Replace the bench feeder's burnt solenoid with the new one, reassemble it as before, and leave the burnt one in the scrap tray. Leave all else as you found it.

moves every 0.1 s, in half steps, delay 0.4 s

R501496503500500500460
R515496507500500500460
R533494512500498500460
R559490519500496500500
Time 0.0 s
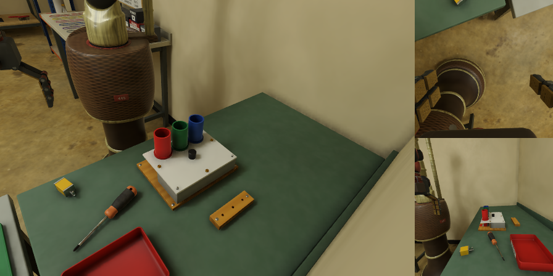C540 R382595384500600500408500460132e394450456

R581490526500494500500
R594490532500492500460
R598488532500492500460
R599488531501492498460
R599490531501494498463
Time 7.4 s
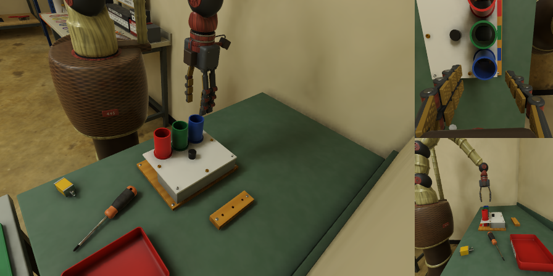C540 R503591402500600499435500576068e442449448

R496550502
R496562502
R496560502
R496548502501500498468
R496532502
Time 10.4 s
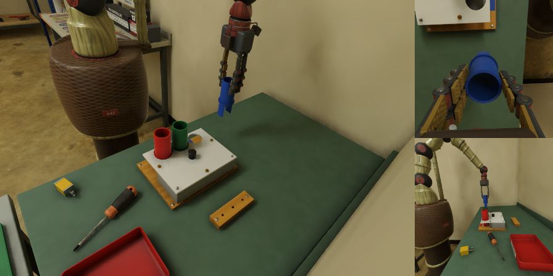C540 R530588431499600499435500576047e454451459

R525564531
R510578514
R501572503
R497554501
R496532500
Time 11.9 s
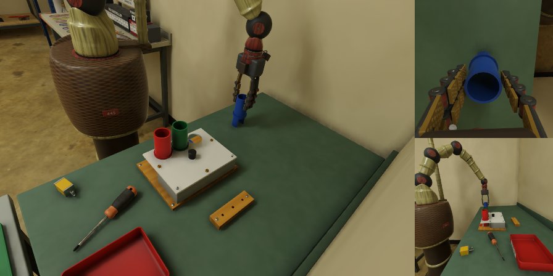C540 R548614448500600499435500576058e476469464

hold
R497474501
R497448501
R496418500501500498500
R491406496
R480416483
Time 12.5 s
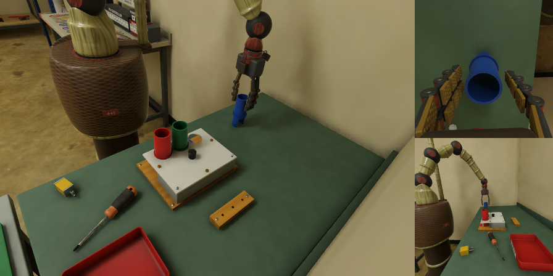C540 R547614448500600499435500576068e476469464

R464438467
R447462446
R432480432
R422490426
R418492423
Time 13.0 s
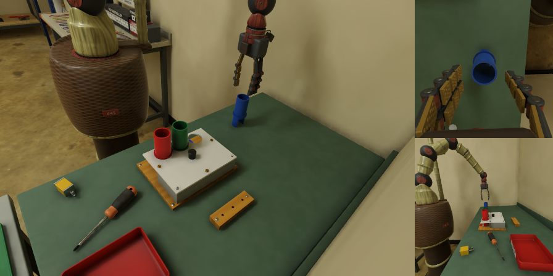C540 R545595446501600500435501576068e466458465

R418492423
R420492425
R420492425
R420492422
R420494422
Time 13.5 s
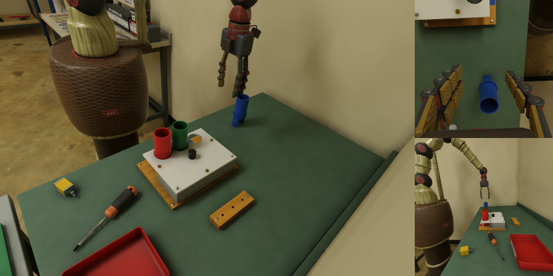C540 R527590428501600500435500576068e453451458

R420494425
R426502431
R436512437
R451538454
R468560472
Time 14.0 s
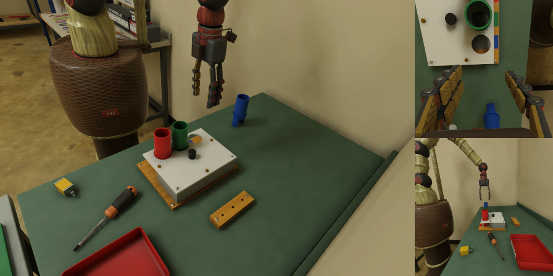C540 R506588406501600500435500576068e442448451

R486576489
R495576497499500502468
R496558502
R496536502
R499514502
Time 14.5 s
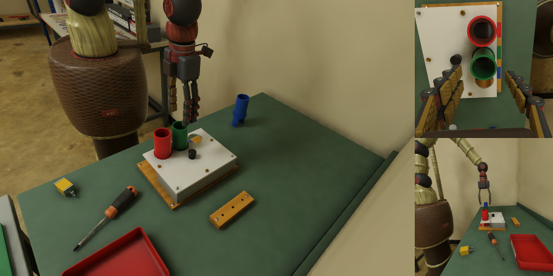C540 R491596392501600501435500576068e439451442

hold
hold
hold
hold
hold
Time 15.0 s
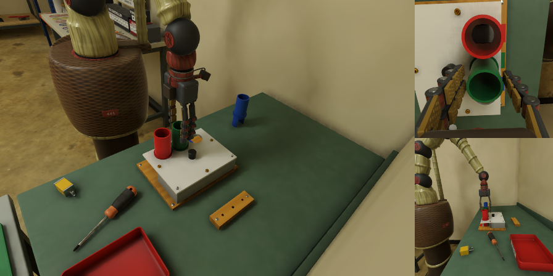C540 R491611391500600500435499576056e445458436

R497476501
R497450501
R497422501
R498404503
R503404507
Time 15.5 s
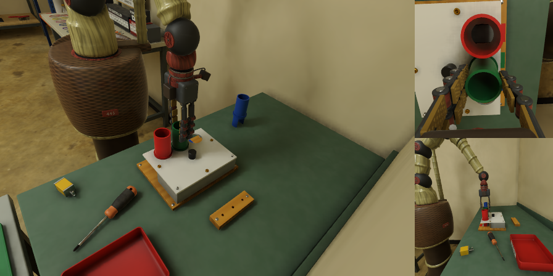C540 R491611391500600500435499576048e445458436

R512416515
R525444531
R540470549
R553492565500500500500
R563504576
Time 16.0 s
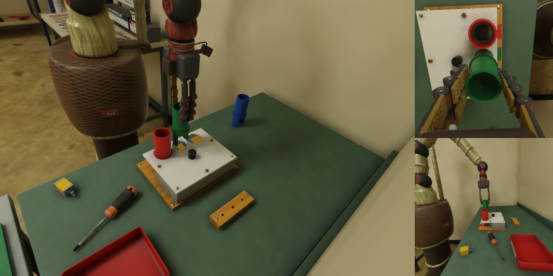C540 R491591392500600500435501576047e437449444

R564512582
R564514582
R564514582
R564512582
R564512582
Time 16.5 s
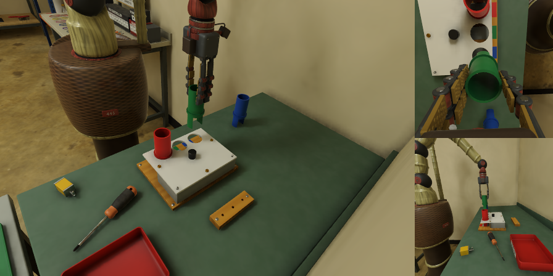C540 R504585406499600499435500576047e439446452

R563516579
R554530568501498498500
R540546552
R523566531
R509578515
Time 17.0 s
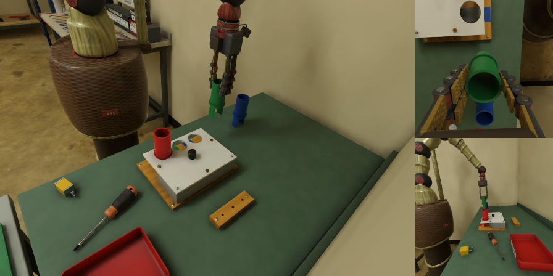C540 R522589428499600499435500576047e450450459

R500572504
R497554501
R496534500
R494520501499500497520
R496508502
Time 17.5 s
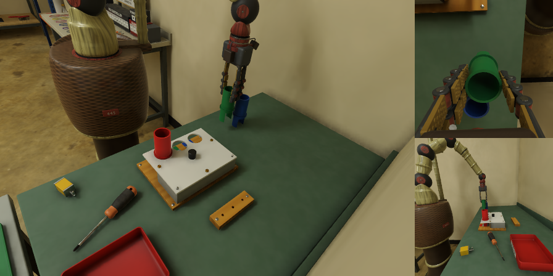C540 R532604441499600500434499576047e463459461

R497502501500502500500
hold
hold
hold
R496494502
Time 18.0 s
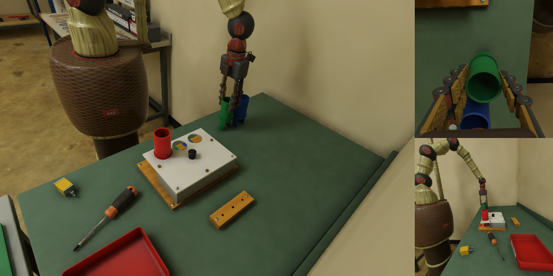C540 R532614441500600500434501576048e468464460

hold
hold
hold
R497474501
R497448501
